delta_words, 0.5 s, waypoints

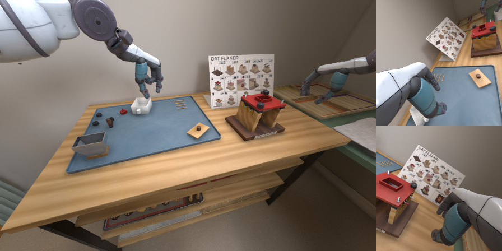R 530 235 500, -6 99 10, -22 -11 97, 45, tips 22 25 153, 29 90 155, 6 91 154. L -143 204 476, 0 100 0, -52 0 -85, 22, tips 21 -28 153, 22 -88 155, 9 -54 93. Camera 401, 0 62 78, 100 0 0

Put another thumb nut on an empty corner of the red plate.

R right 0 tipaway 0 close 1t500499500 L left 193 down 30 away 13 ccw 21 open 1t500501500i500499500m500499500
